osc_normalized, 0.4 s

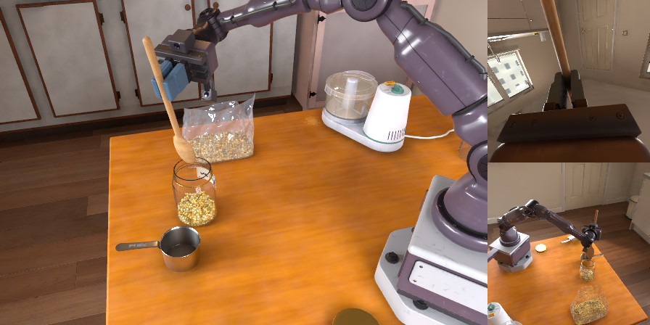R 506 136 350, -12 96 -24, -99 -12 -1, 11. Camera 84 583 664, 41 -67 -62, -86 -52 0

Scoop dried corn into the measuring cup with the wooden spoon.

[0.011, -0.018, -0.308, 0.071, 0.010, 0.002, 1.00]
